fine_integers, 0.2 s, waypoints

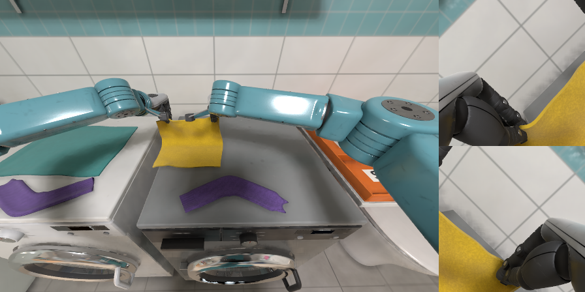R 687 19 121, 37 4 -93, 92 10 37, 0, tips 13 46 124, 21 44 124, 2 50 127. L 687 190 123, 37 -3 -93, -92 8 -37, 0, tips 15 -39 125, 22 -48 125, 3 -46 125. Base. Head 0 40. Camera 210 0 393, 76 0 -65, 0 -100 0
68690,1914,12061,19092,21226,4072,0,1261,4601,12421,2102,4421,12351,247,5036,12689,68687,18984,12255,-19261,21056,-4059,0,1480,-3892,12455,2162,-4826,12502,258,-4605,12503,0,0,0,-2,7013

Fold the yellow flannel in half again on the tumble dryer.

69795,1915,11263,19066,21212,4110,7,1898,7934,10678,1793,2534,11329,560,3476,11816,69791,19081,11357,-19250,21041,-4099,0,1924,-7355,10677,1781,-2588,11348,579,-3539,11855,1,-13,1,19,7006
